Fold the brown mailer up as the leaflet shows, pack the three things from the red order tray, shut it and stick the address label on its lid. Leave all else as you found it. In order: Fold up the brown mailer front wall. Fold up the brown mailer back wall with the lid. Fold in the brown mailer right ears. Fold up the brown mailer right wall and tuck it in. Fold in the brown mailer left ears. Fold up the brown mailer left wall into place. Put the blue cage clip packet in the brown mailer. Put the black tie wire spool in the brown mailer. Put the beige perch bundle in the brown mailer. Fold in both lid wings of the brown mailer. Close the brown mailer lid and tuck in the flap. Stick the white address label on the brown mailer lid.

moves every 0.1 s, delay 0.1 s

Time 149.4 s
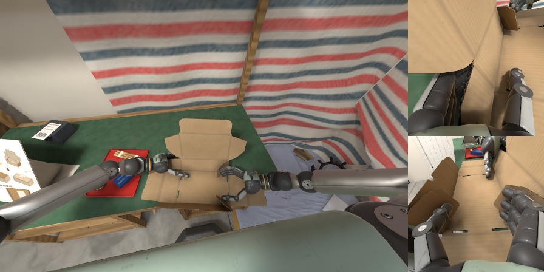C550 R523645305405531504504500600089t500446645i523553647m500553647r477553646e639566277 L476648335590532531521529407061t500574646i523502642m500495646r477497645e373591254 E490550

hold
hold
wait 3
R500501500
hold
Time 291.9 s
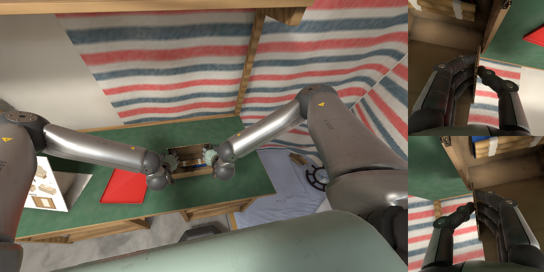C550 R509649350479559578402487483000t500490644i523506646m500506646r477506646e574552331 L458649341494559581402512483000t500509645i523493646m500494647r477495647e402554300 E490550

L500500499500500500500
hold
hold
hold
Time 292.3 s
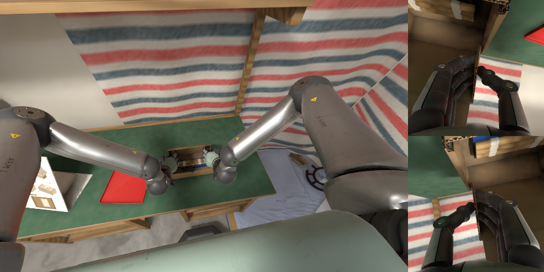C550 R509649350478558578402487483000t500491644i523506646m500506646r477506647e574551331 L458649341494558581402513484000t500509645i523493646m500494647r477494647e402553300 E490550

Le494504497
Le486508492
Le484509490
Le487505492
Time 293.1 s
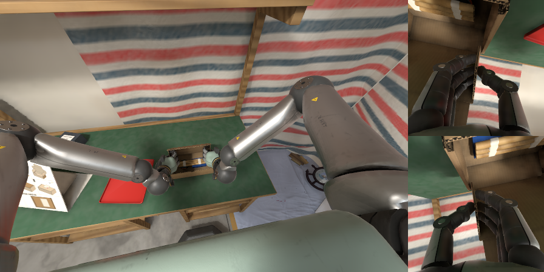C550 R509649350478558578402487483000t500491644i523506646m500506646r477506647e574551331 L458649341494558581402512483000t500509645i523493646m500494647r477494647e392560293 E490550

Le493506494
Le494507494
Le494509493
Le495510494
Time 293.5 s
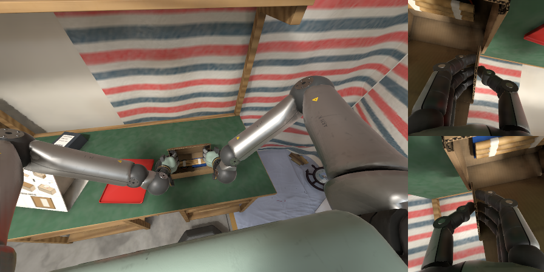C550 R509649350478558578402487483000t500491644i523506646m500506646r477506647e575551331 L458648341494558581402512483000t500509645i523493646m500494647r477494647e388563289 E490550

Le496511494
Le496513493
Le497514493
Le497516493
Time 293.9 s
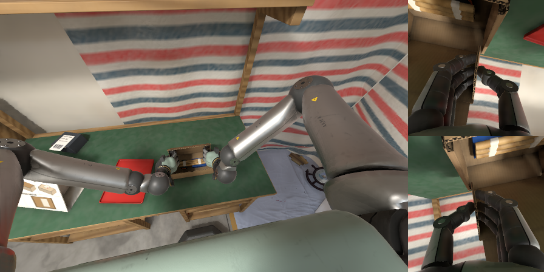C550 R509649350478558578402487483000t500491644i523506646m500506646r477506647e574551331 L458649341494558581402513483000t500509645i523493646m500494647r477494647e387569286 E490550

Le497517492
Le497520491
Le498521489
Le498523488
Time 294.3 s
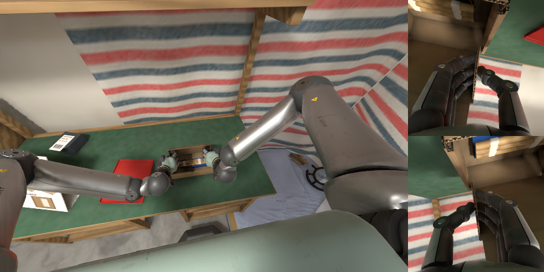C550 R509649350478558578402487483000t500491644i523506646m500506646r477506647e574551331 L458649341494558581402513484000t500509645i523493646m500494647r477494647e385576283 E490550

Le499524487
Le499526485
Le499534478
R500499499 Le500532478
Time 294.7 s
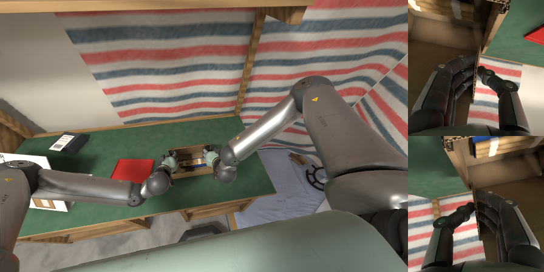C550 R509649350478558578402487483000t500491644i523506646m500506646r477506647e575551331 L459649341494558581402513484000t500509645i523493646m500494647r477494647e385586276 E490550

Le502529479
R500499499501500500500 Le503527479
R499501497502499501500 L500502498503501500500e503517487
R500503496504499501500 L500504497504502500500
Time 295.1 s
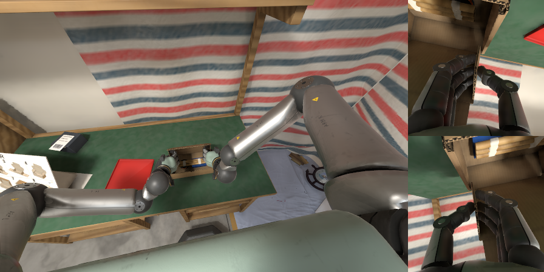C550 R509649350478558579402487483000t500491644i523506646m500506646r477506647e574551331 L459648341494558581402513484000t500509645i523493646m500494647r477494647e385594270 E490550

R502506495504498500500e456490504 L499504497505503501500
R503505496504498501500e440495502 L499504497505503501500
R502503498505498501500e442510498 L499503498506502500500
R501503498506498501500e459528496 L500504497506503500500
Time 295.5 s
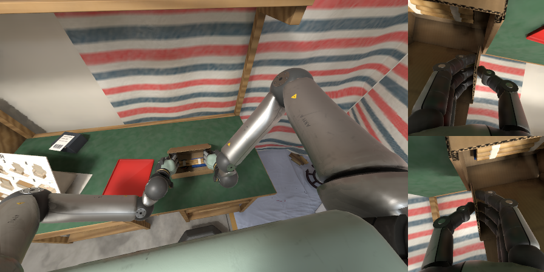C550 R510651349474552581403487478000t500491644i523506646m500506646r477506647e550548332 L458650340497552585401513489000t500509645i523493646m500494647r477494647e386597269 E490550

R500504498506497502500e486531497 L501505497506503501500
R500504498505497502500 L501505497505503500500
hold
R501499499 L501500499
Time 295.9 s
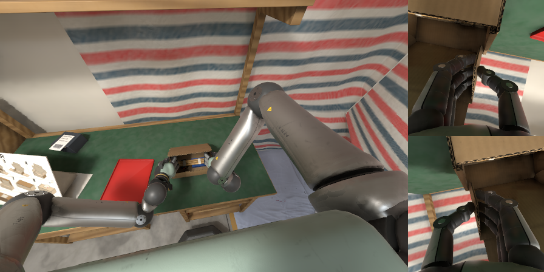C550 R509652348469546583405486473000t500491644i523506646m500506647r477506647e547557331 L458652339501545589401513494000t500509644i523493646m500494647r477494647e386598267 E490550

hold
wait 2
Rt500507497i500497499m500497499r500494498 Lt500492496i500502499m500505498r500506497
Rt500501500i500499500m500499500r500499500 Lt500499500i500501500m500501500r500501500
Rt500499500i500501500m500501500r500501500 Lt500501500i500499500m500499500r500499500
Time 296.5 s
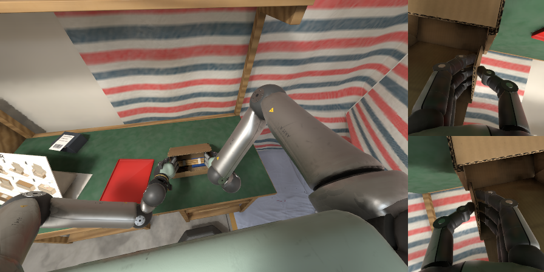C550 R510652348470546584405487473000t500490644i523506647m500507647r477507647e548557331 L458652339501545589401514494000t500509645i523493646m500493647r477493647e386598267 E490550

hold
Rt500499499i500501499m500501499r500501499 Lt500501500i500499500m500499500r500499500
Ri500502500m500502500 Li500498500m500499500
Rt500496500i500505500m500505500r500504500 Lt500504500i500495500m500496500r500496500
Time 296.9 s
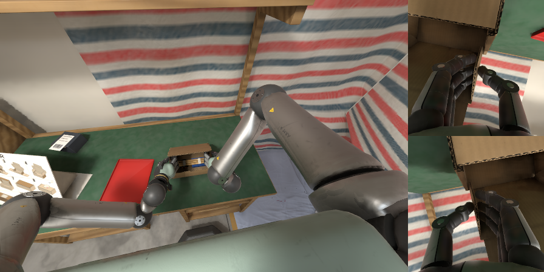C550 R510652348470545584405487473002t500488644i523507646m500508646r477508646e548557331 L458652339501545589401514494002t500512645i523492646m500492647r477492648e386598267 E490550

Rt500491500i500510500m500510500r500510500 Lt500509499i500491500m500491499r500491499
Rt500487500i500511500m500511500r500511500 Lt500513499i500489501m500489500r500488499
Rt500487500 Lt500512499i500492501m500491500
Rt500493500 Lt500507500i500496500r500495500
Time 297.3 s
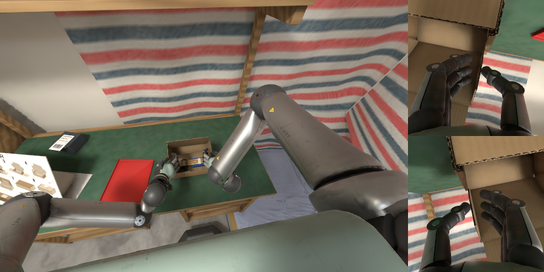C550 R510652348470545584405486473024t500477644i523518646m500518646r477518646e548557331 L458652339501545589401514494023t500522645i523482647m500482647r477482647e386598267 E490550

Rt500500501r500502500 Lt500500501
Rt500504500 Lt500497500
Lt500497500
Rt500503500
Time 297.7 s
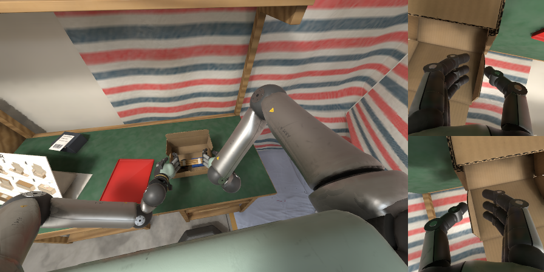C550 R510652348470545584405486473025t500477645i523520646m500520647r477520646e548557331 L458652339501545589401514494025t500523645i523480646m500480647r477480647e386598267 E490550

hold
hold
R501495491494503499500t500497500i500504500m500504500r500504500 L501496490499500499500i500499500m500499500r500499500
R501491485488506498500t500493500i500508500m500507500r500508500e525487503 L501492482498500497500e495506485
R503488485486506498500t500490500i500510500m500510500r500510500e517468503 L501490480498499497500i500499500e493508478
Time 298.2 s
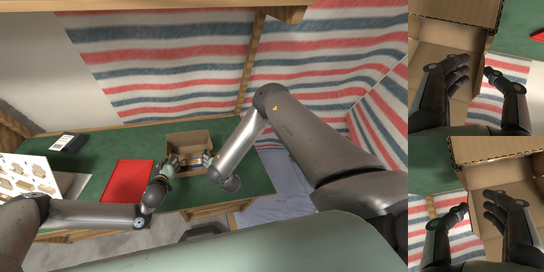C550 R510651345474553581403486478029t500476645i523523646m500523647r477523646e554555332 L458651336502547588401516494025t500522645i523480646m500480647r477480647e385599264 E490550

R505488487484505499500t500488500i500511500m500511500r500511500e503449500 L500490483497500496500e490503479
R505487490483504499500t500488500i500512500m500512500r500512500e506442498 L496490489495500493500
R505486492482504499500t500487500i500512500m500512500r500512500e526452495 L493491493492500489500
R506484495483503499500t500487500i500512500m500512500r500512500e542466493 L492491494491500487500
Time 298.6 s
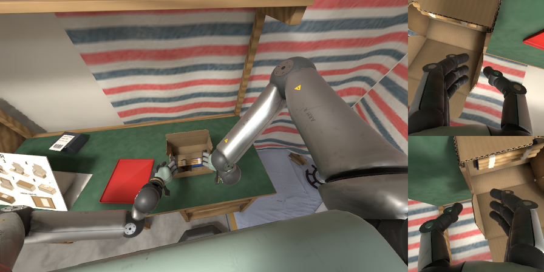C550 R513646342481571567402484489055t500463645i523536647m500536647r477536647e560536332 L457647331507553585404526492025t500522645i523479646m500479647r477479647e378595257 E490550

R507484496483502499500t500487500i500512500m500512500r500512500e549478492 L491492492490500487500
R511481498483502500500t500489500i500510500m500510500r500510500e558487488 L491491492489500486500
R516479499483502500500e563495484 L489492492489500486500
R520478501483502500500e561499480 L487493491489500486500
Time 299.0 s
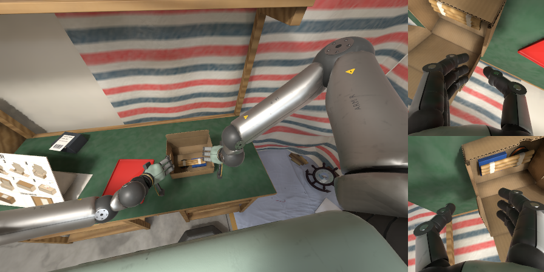C550 R517639340484586548401483496080t500450645i523548647m500549647r477549647e584529327 L453644328518562576411543486025t500522645i523479646m500479647r477479647e365578249 E490550

R521476503483502500500 L488492492488500486500
R517479504487498499500 L488493494488500486500
R512484503492492498500 L489493495488500486500
R508489502495487497500 L491493496488500486500
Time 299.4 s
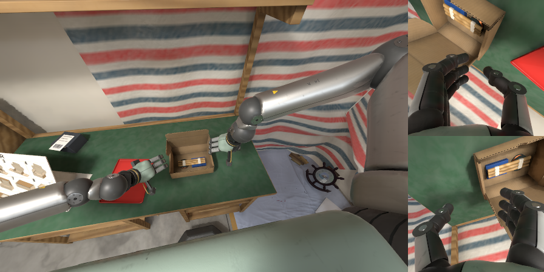C550 R524630342484594530401484495083t500449645i523549647m500550647r477550647e600525319 L448640326532568566421558478025t500522645i523479646m500479647r477479647e360566241 E490550

R506490502498485496500e512499494 L493492497488500486500
R506490502499484496500e511505495 L496492499489500486500
R506491501499483496500 L498491501489500486500
R506491501499483496500 L498491502489500486500
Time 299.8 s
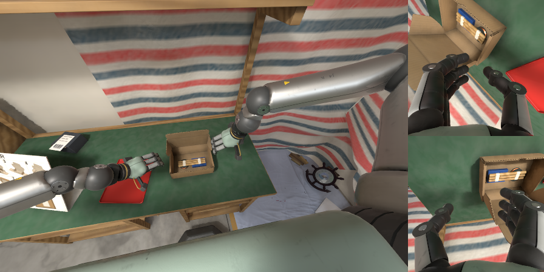C550 R526626342483596523405490471083t500449645i523549647m500550647r477550647e605526316 L446637325546570554435569467025t500522645i523479646m500479647r477479647e359561238 E490550

R505490502500484496500 L498490503489500486500
R505491502499483496500 L497491504490500486500
R505492501499483497500 L497491505490500486500
R505492502499483497500 L497490507489499486500
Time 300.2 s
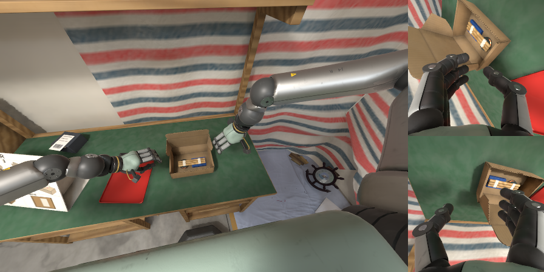C550 R529623343482597518415494448083t500449645i523549647m500550647r477550647e607524314 L445633327561566544451575455025t500522645i523479646m500479647r477479647e359560238 E490550

R504492502500483496500 L497490507489499486500
R504492502500483496500 L496490507489500485500
R504493501499484496500 L496490507490500485500
R504493501499483496500 L496490508490500486500
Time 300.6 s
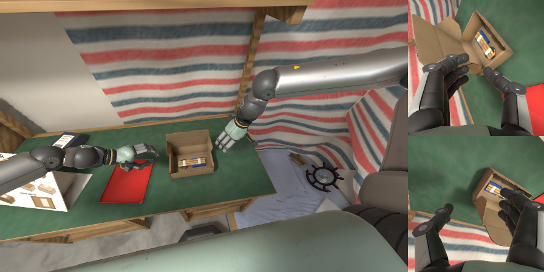C550 R530620344484598513430498429083t500449645i523549647m500550647r477550647e607522313 L443629330574558534468575443025t500522645i523479646m500479647r477479647e359560240 E490550

R503494502499483496500e493491502 L496491508489500486500
R503495503499483497500 L496491508489500486500
R502495503499483497500 L496492509489499486500
R502495502500484496500 L497493508490499486500
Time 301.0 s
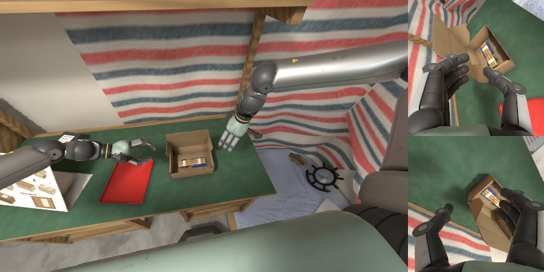C550 R531618346487599507451500413083t500449645i523549647m500550647r477550647e605519314 L441626334585546526484570430025t500522645i523479646m500479647r477479647e360563244 E490550

R502495502500484496500 L497494508490500486500
R501495502499483496500 L498494509490500486500
R501496503499483496500 L501494509490500486500
R501496503499483497500e487492504 L505495510489499486500
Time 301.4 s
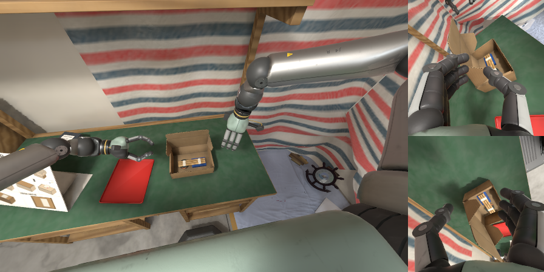C550 R532616347491600504475501403083t500449645i523549647m500550647r477550647e601517315 L441623338593530520498560420025t500522645i523479646m500479647r477479647e362567249 E490550

R500497503499483497500 L508495511489499486500
R500497504500484496500 L511495512490500486500
R500498504500483496500 L513495515490500486500
R500498505499483496500 L515496517489499486500
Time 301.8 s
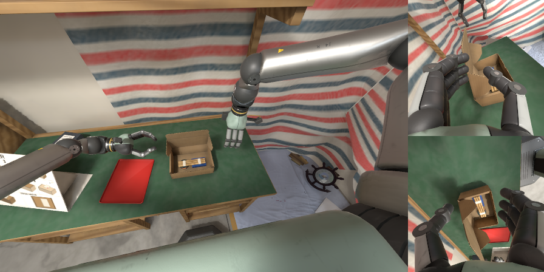C550 R531615349496600501500501400083t500449645i523549647m500550647r477550647e595514316 L445621344598513517509546412025t500522645i523479646m500479647r477479647e367575255 E490550

R499499505499483496500 L516497516489499486500
R499499503500488498500 L512499510493499490500
L505499503
L501498499500500499500
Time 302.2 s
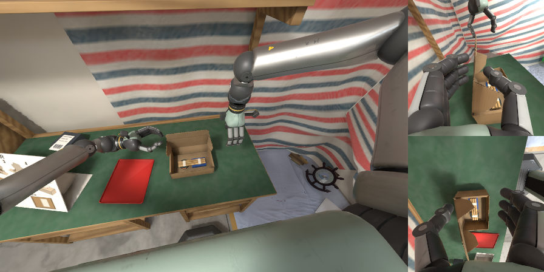C550 R531615350499600500518500402083t500449645i523549647m500550647r477550647e592512317 L449620348599500517516534407025t500522645i523479646m500479647r477479647e372582259 E490550

hold
hold
hold
hold
